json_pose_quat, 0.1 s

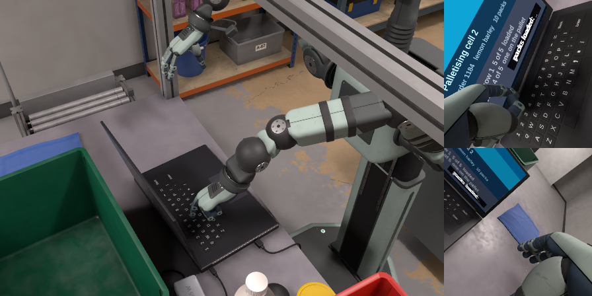R 497 -264 1255, 0 0 -100, 100 0 0, 81, tips 13 -10 103, 18 89 104, 3 90 105, -11 90 102. L 599 85 1117, -12 4 -99, -94 32 13, 0, tips 28 -65 79, 24 -92 102, 4 -34 54, -9 -32 49. Camera 887 635 1932, -34 -63 -70, -87 49 0
{"right": {"position": [0.497, -0.264, 1.255], "rotation": [0.001, -0.707, -0.707, 0.000], "gripper": 0.081, "thumb": [0.013, -0.010, 0.103], "index": [0.018, 0.089, 0.104], "middle": [0.003, 0.090, 0.105], "ring": [-0.011, 0.090, 0.102]}, "left": {"position": [0.599, 0.085, 1.117], "rotation": [0.038, 0.582, -0.810, -0.053], "gripper": 0.000, "thumb": [0.028, -0.065, 0.079], "index": [0.024, -0.092, 0.102], "middle": [0.004, -0.034, 0.054], "ring": [-0.009, -0.032, 0.049]}}

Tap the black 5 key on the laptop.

{"right": {"position": [0.496, -0.264, 1.256]}, "left": {"position": [0.604, 0.079, 1.104], "rotation": [0.039, 0.577, -0.814, -0.056], "thumb": [0.028, -0.065, 0.080], "index": [0.025, -0.092, 0.102], "middle": [0.004, -0.033, 0.055], "ring": [-0.009, -0.031, 0.050]}}
